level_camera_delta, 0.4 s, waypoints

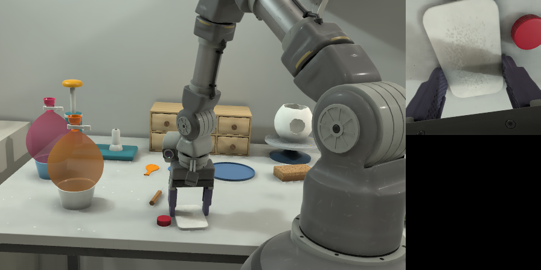R -10 455 973, -4 99 14, -98 -1 -18, 69. Camera 472, 1 27 96, 100 -5 0

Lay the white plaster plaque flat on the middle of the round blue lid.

R500455500500500500491
